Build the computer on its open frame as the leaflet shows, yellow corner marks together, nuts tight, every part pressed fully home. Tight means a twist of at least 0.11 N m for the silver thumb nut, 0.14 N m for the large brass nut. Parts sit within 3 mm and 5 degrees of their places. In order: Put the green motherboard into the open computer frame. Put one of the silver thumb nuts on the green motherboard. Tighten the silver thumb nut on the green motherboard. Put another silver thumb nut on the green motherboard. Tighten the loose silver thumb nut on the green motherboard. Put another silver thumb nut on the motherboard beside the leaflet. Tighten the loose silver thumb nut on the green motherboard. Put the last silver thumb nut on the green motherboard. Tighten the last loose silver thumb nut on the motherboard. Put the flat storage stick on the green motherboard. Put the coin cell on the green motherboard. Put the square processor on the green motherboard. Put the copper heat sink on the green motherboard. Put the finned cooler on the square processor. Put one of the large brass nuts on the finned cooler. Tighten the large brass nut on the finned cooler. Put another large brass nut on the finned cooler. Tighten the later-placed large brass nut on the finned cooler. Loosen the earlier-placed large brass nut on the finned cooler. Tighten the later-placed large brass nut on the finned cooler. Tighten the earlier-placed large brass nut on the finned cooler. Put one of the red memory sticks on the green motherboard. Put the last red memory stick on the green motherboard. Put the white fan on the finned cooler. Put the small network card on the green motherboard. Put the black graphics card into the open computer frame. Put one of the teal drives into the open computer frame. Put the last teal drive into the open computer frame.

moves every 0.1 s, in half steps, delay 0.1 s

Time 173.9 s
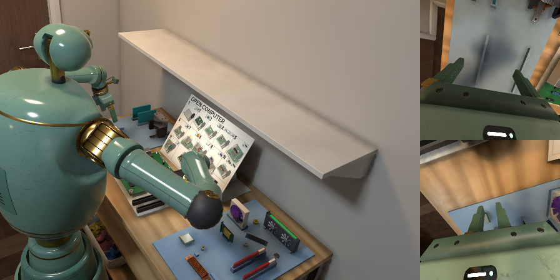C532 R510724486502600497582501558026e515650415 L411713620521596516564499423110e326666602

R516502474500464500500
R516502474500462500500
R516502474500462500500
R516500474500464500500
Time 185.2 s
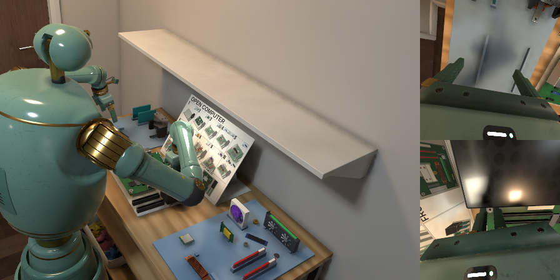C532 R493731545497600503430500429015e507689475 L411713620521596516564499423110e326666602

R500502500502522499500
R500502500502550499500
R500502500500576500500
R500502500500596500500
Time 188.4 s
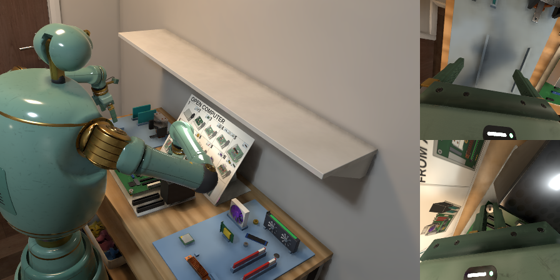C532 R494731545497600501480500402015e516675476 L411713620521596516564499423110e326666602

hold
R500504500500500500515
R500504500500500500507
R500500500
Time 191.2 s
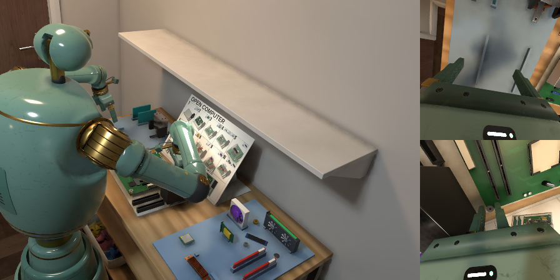C532 R494730547503600502447500585022e510684475 L411713620521596516564499423110e326666602

R500498500500394500500e491514499
R499500498499392498500
R500500500500392500500
R500498500500394500500
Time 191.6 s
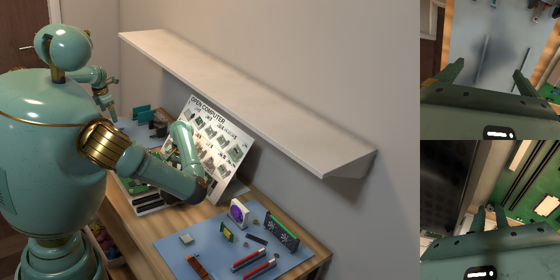C532 R493730546501600504402500520022e509687475 L411713620521597516564499423110e326666602

R499500498500394500500e489512500
R497500499502396499500
R498500501502416499500
R500500500500440500500
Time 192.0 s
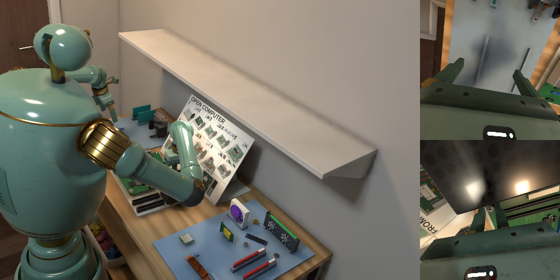C532 R493730545498600504417501445022e507689475 L411713620521596516564499423110e326666602

R499502498500468500500
R499506498500490500500
hold
hold
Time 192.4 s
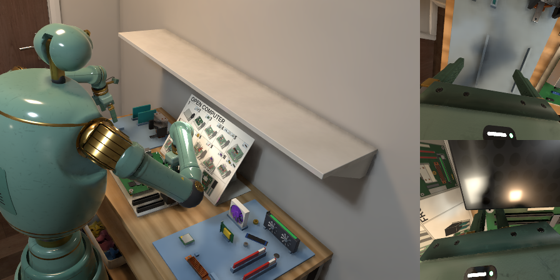C532 R493731545497600503430500429022e506690475 L411713620521597516564499423110e326666602

R500500500500500500478
hold
hold
hold
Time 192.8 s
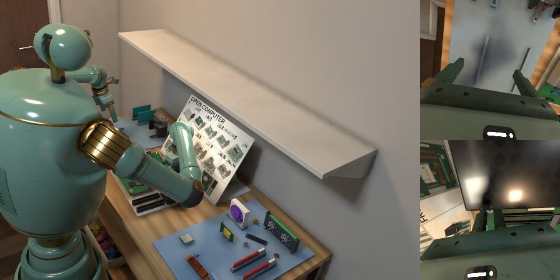C532 R493731545497600503430500429015e506690475 L411713620521596516564499423110e326666602

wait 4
R500498500500522500500
R500498500500550500500e500498500
R500498500500576500500
R500498500500596500500
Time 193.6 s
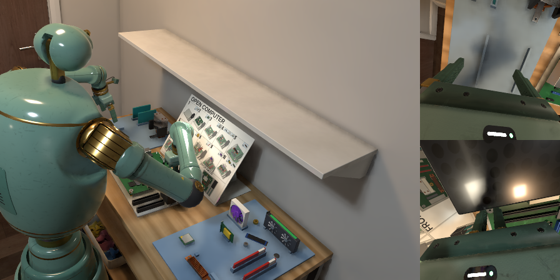C532 R493731545498600504414500449015e506689475 L411713620521596516564499423110e326666602

R500498500500606500500
R500498500500606500500e507494501
R502498499500606500500
R502498499500608500500
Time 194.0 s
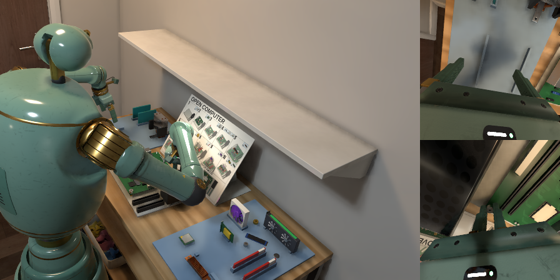C532 R493731546501600504403500526015e508688475 L411713620521597516564499423110e326666602

R502498499500608500500e504492500
R503498501500608500500
R503498501500608500500
R502498499500608500500
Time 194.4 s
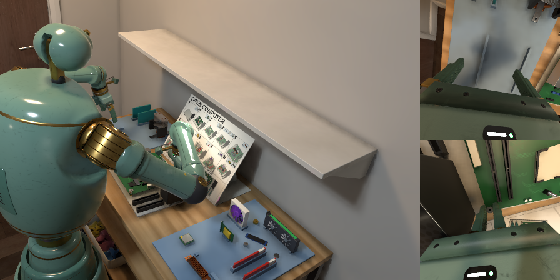C532 R494731547503600502453500588015e509686475 L411713620521596516564499423110e326666602

R502498499500606500500e506494500
R502498499500606500500
R502498499500608500500
R502498499500608500500
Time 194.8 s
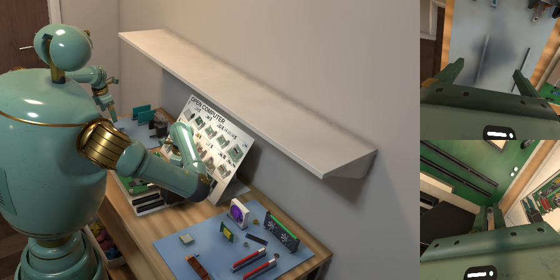C532 R495731547503600499532500595015e511684475 L411713620521597516564499423110e326666602

R502498499500608500500e503492501
R502498499500606500500
R502498499500606500500
R502498499500608500500
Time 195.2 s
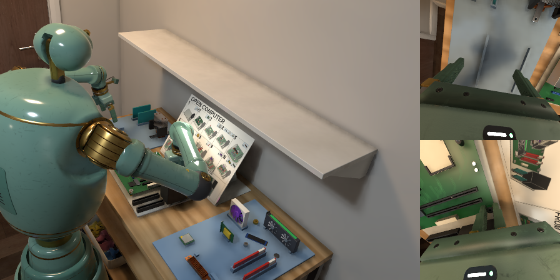C532 R495731546501600497591500541015e512682475 L411713620521596516564499423110e326666602

R502498499500608500500
R502500499500606500500e504496499
R502500499501606502500
R502500499501608502500
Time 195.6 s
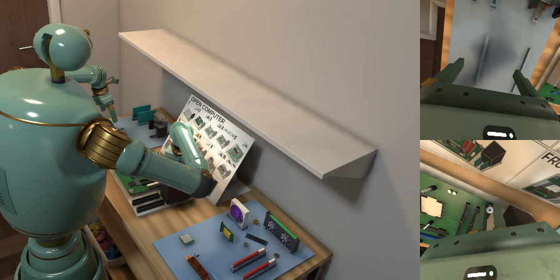C532 R495731545499600497593500462015e513680476 L411713620521596516564499423110e326666602

R502498499500608500500
R502498499500606500500e503494501
R502498499500608500500
R500498500500604500500
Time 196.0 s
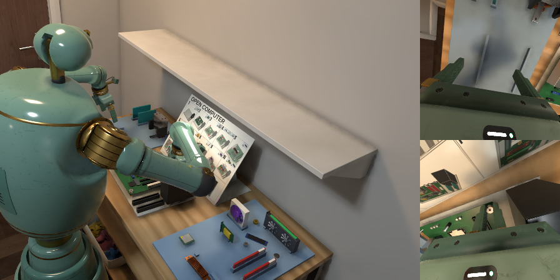C532 R494731544496600499535501406015e514678476 L411713620521596516564499423110e326666602

R500498500500584500500
R500498500500560500500
R500498500500532500500
hold
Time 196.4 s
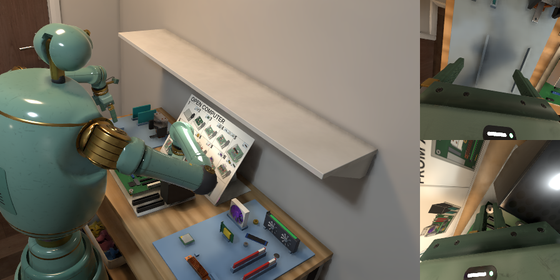C532 R494731545496600501480501402015e515676476 L411713620521596516564499423110e326666602

R500498500500502500500
hold
hold
R500498500500500500514
R500498500500500500507
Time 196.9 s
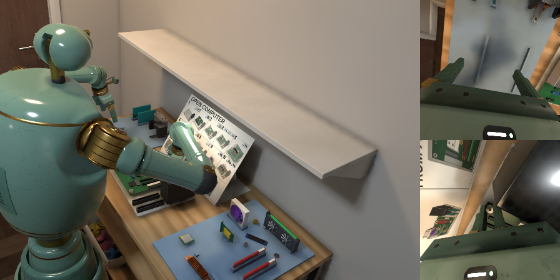C532 R494731545496600501478501403015e515676476 L411713620521596516564499423110e326666602

hold
R499494498
R499490498500496500500
R500492500500476500500
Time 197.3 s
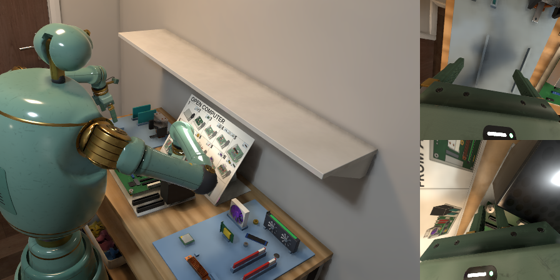C532 R494731545496600501478500403022e515676476 L411713620521597516564499423110e326666602

R500496500500452500500
R499498498500426500500e495512498
R499500498500404500500
R499500498499396498500
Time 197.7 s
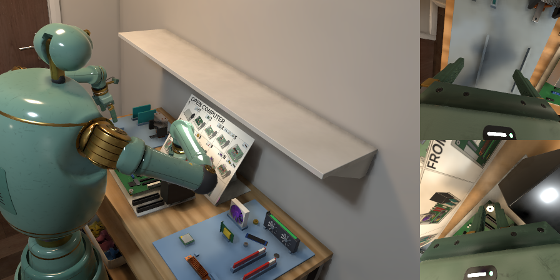C532 R494730545496600500512501401022e515676476 L411713620521597516564499423110e326666602

R500498500501394497500
R500500500500392500500
R500500500500392500500e491514499
R500500500500394500500
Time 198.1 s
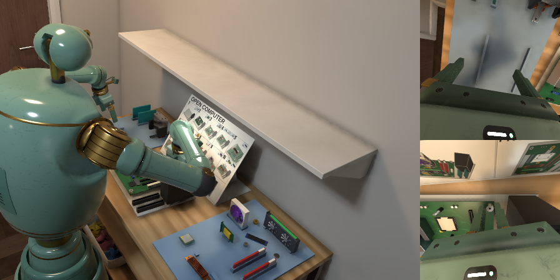C532 R495730545498600498580500441022e514678476 L411713620521596516564499423110e326666602

R497498499500394500500
R499500498499392498500
R500500500499394498500e491514499
R500498500500394500500
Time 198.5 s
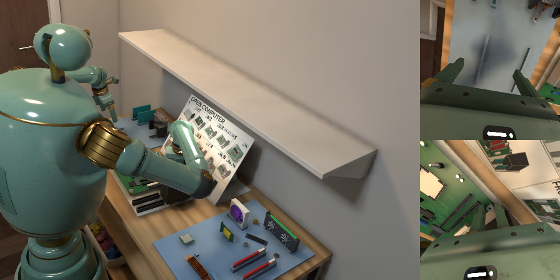C532 R495730545500600497598500518022e513680476 L411713620521596516564499423110e326666602

R500498500500394500500
R500500500502392499500
R499500498502392499500e491514499
R499500498499394498500
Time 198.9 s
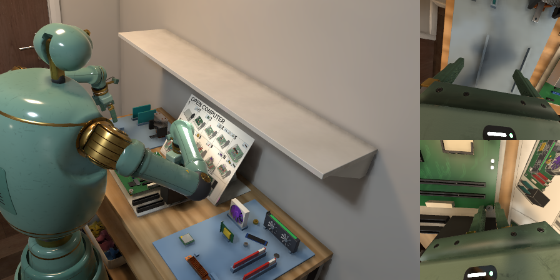C532 R495730546503600498554500584022e511683475 L411713620521597516564499423110e326666602

R499500498499394498500
R500498500500394500500e492512501
R500498500500392500500
R500500500500394500500
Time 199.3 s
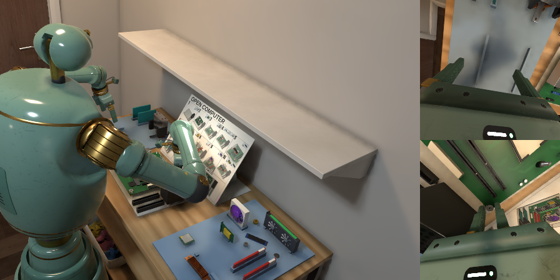C532 R495730547503600501476500597022e509685475 L411713620521597516564499423110e326666602

R500500500502394499500
R500500500502392499500e488514498
R500498500500392500500
R499498498499394498500
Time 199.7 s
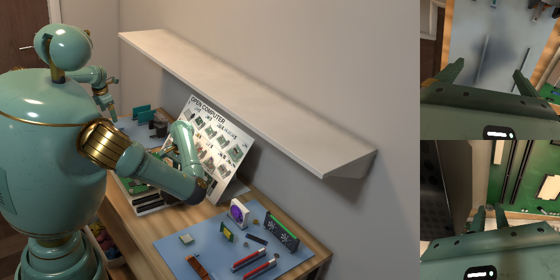C532 R494730547502600504413500548022e508688475 L411713620521596516564499423110e326666602

R499498498501394497500e489512500
R500500500500394500500
R499500498500396500500
R498500501500416500500
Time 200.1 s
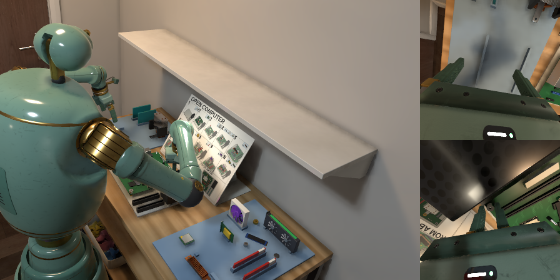C532 R493730546499600504405500470022e506690476 L411713620521596516564499423110e326666602

R497500499500440500500e490512502
R499504498500468500500
R500508500500490500500
R500506500
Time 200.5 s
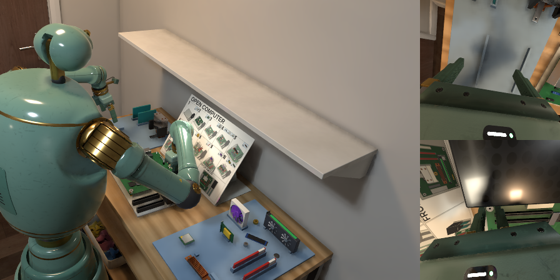C532 R493730545498600503429500429022e504692475 L411713620521597516564499423110e326666602

hold
hold
R500500500500500500478
hold
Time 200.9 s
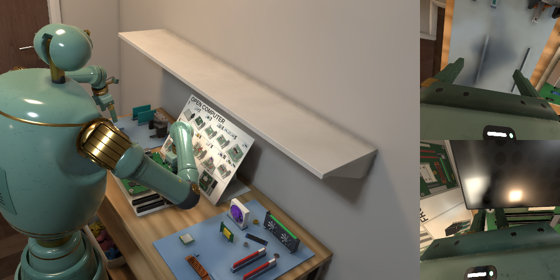C532 R493731545498600503430500429022e503692476 L411713620521596516564499423110e326666602

R500498500
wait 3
R500498500500504500500
R500498500500524500500
R502498499500546500500
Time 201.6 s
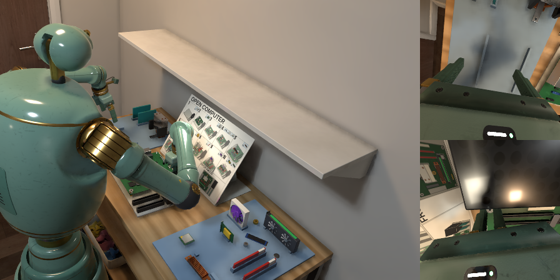C532 R493731545497600503429500430014e503692475 L411713620521596516564499423110e326666602

R502498499500574500500
R502498499500596500500e506492500
R500498500500606500500
R500498500500606500500
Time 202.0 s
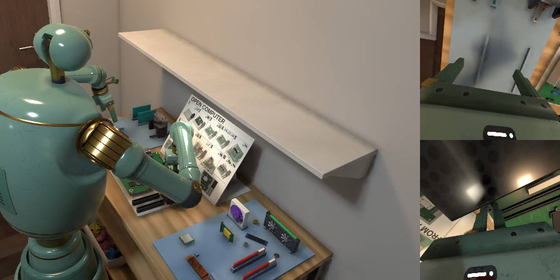C532 R493731546499600504403500475014e505691475 L411713620521596516564499423110e326666602

R502498499500608500500e508492499
R502498499500608500500
R502498499500606500500
R502498499500608500500
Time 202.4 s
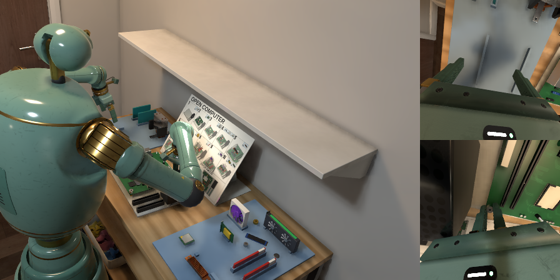C532 R494731547502600503416500554014e507689475 L411713620521597516564499423110e326666602

R500498500500606500500e504494500
R500498500500606500500
R500498500500608500500
R500498500500608500500
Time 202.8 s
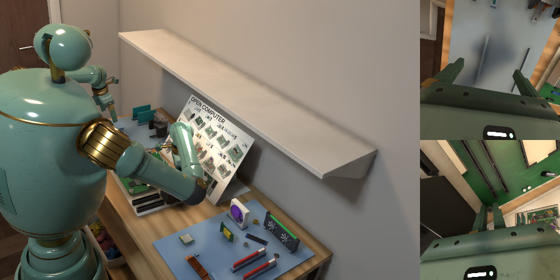C532 R494731547504600501482500598014e508687475 L411713620521596516564499423110e326666602

R500498500500606500500e504492500
R500498500500606500500
R500498500501608502500
R500498500501608502500
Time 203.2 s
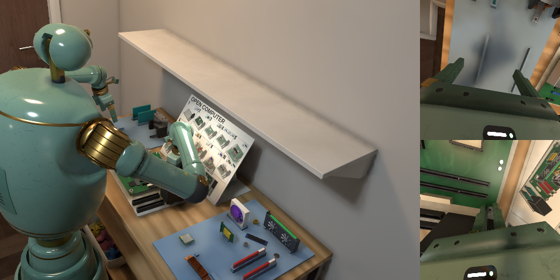C532 R495731546503600498559500581014e510684475 L411713620521596516564499423110e326666602

R500498500500606500500e505494502
R502496499500606500500
R500496500500606500500
R500496500500608500500
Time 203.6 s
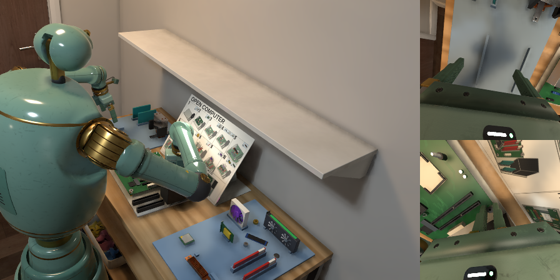C532 R495731545500600497599500512014e511683475 L411713620521597516564499423110e326666602

R502496499500608500500e504494500
R502496499501608502500
R503496501501606502500
R503496501500606500500
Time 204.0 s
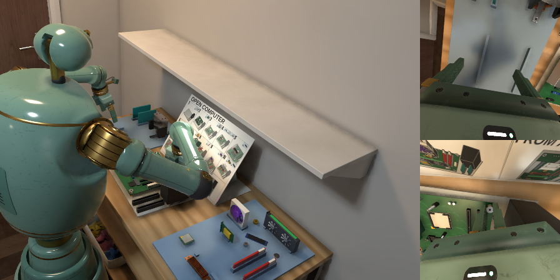C532 R495731545497600498576500435014e513681475 L411713621521597516564499423110e326666602

R503496501500606500500
R502496499502604499500e502494499
R502496499501584497500
R502496499500560500500
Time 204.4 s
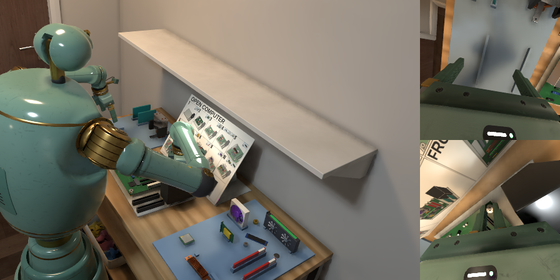C532 R494731544496600500506501400014e514679476 L411713621521596516564499423110e326666602

R500496500500534500500
hold
hold
hold
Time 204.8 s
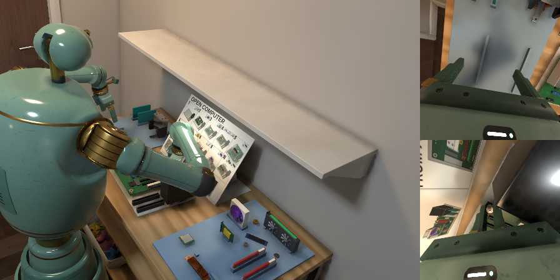C532 R494731545496600501477500403014e514678476 L411713620521597516564499423110e326666602

R502496499500498500515
R502496499500500500508
R499500498499500498500
hold
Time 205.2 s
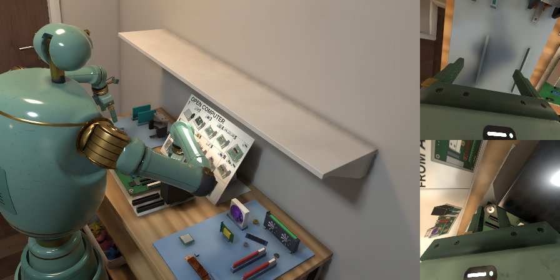C532 R494731545496600501478501403022e514678476 L411713620521596516564499423110e326666602

R497496499
R498490501
R500490500500488500500
R500496500500466500500
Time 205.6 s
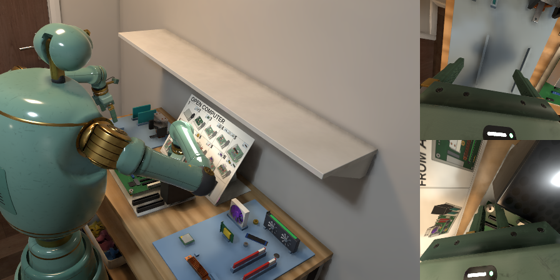C532 R494730545497600501478500402022e514677476 L411713620521597516564499423110e326666602

R500498500500440500500
R500500500500414500500e495514498
R500500500500398500500
R497500499500394500500
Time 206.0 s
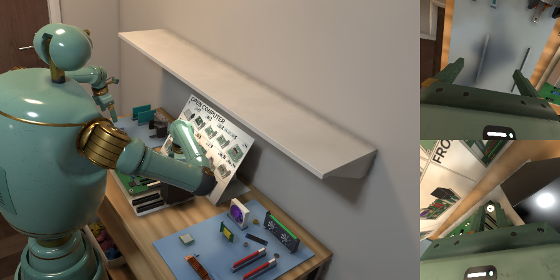C532 R494730545497600500522500402022e514678476 L411713620521597516564499423110e326666602

R500498500500392500500
R499498498500392500500e491512499
R499500498500394500500
R500500500499394498500
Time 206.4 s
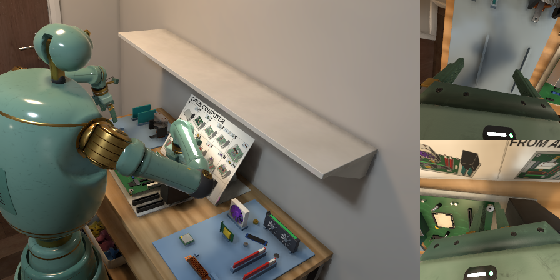C532 R495730545498600497586501449022e513680476 L411713620521596516564499423110e326666602

R500500500499394498500
R499500498500392500500e492514497
R499498498500392500500
R500498500502394499500
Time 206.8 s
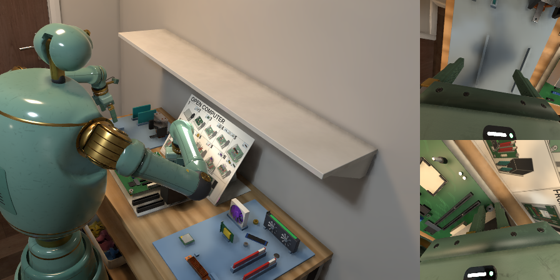C532 R495730546501600497596500528022e511683476 L411713620521597516564499423110e326666602

R500500500502394499500
R499500498499394498500e489514500
R500498500499392498500
R500500500500392500500
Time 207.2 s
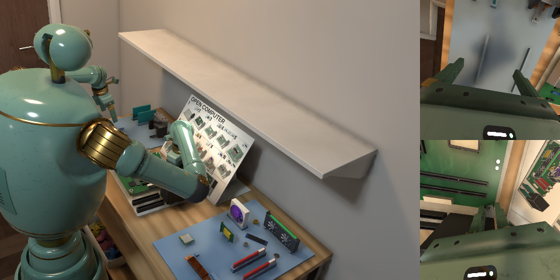C532 R495730546503600499546500589022e510685475 L411713620521596516564499423110e326666602

R500500500500394500500
R499498498500394500500e489512500
R499498498502392499500
R499500498502392499500
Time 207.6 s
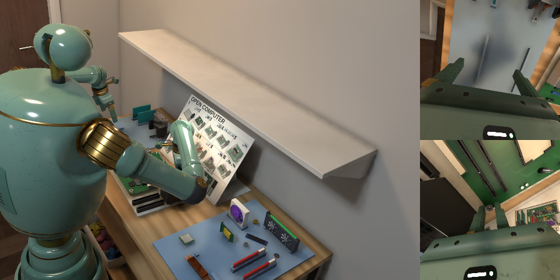C532 R494730547503600501466500594022e508687475 L411713620521597516564499423110e326666602

R502500499499394498500e492512501
R500500500499394498500
R498500501500394500500
R500498500500392500500e487512501
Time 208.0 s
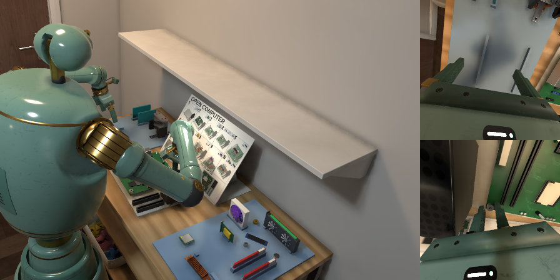C532 R494730546502600503408500540022e506690476 L411713620521597516564499423110e326666602

R499498498500392500500
R497500499502394499500
R500500500502406499500e489512500
R500498500500426500500
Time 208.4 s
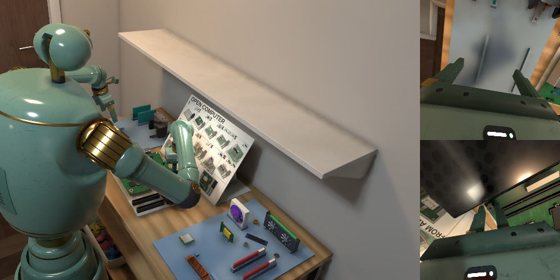C532 R493730546499600504408500460022e504692476 L411713620521596516564499423110e326666602

R500502500500454500500
R500506500500480500500
R500506500
R500502500
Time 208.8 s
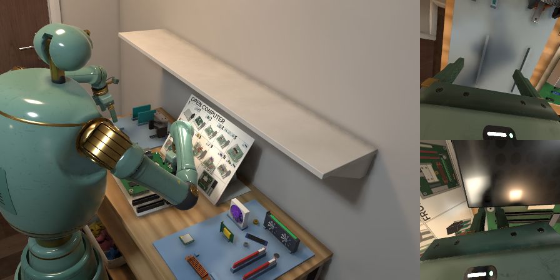C532 R493730545497600503430500429022e502694476 L411713620521597516564499423110e326666602

hold
R499500498500502500478
hold
hold
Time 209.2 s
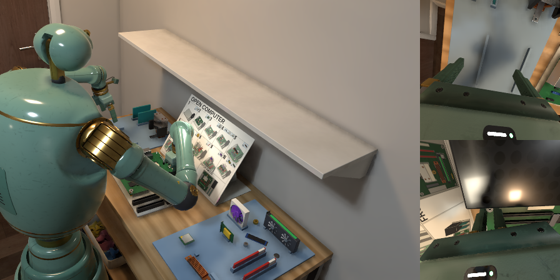C532 R493731545497600503430500429015e502694476 L411713620521596516564499423110e326666602

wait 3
R503498501501504497500
R502498499499522498500
R502500499500546500500e502500499
R502500499500574500500
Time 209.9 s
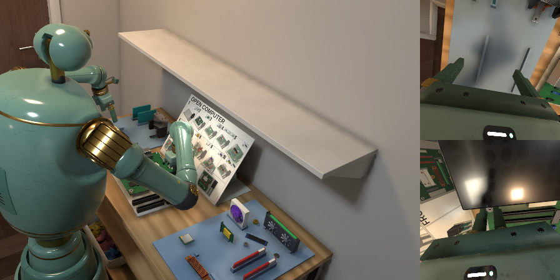C532 R493731545498600503422500438015e502693476 L411713620521596516564499423110e326666602

R502500499500596500500
R502500499500606500500e507492497
R502500499500608500500
R502500499500608500500
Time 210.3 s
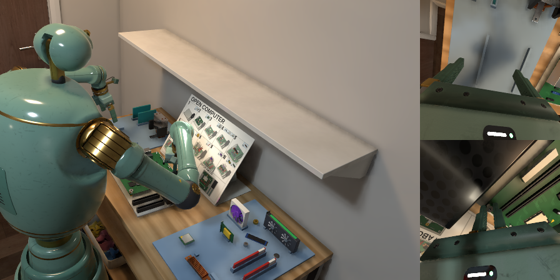C532 R493731546500600504400500505015e504692475 L411713620521596516564499423110e326666602

R501500497500608500500e508492499
R501498497500608500500
R499498498500606500500
R499498498500606500500e507490501
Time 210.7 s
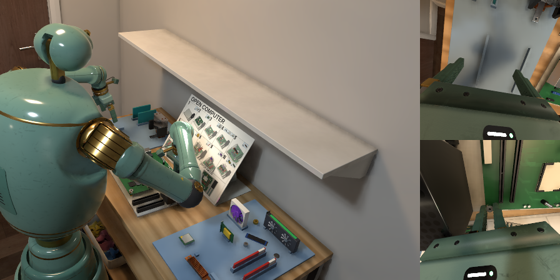C532 R494731547503600503436500577015e506690475 L411713621521597516564499423110e326666602

R500498500498608501500
R500498500498608501500
R500498500500606500500e506492500
R500498500500606500500
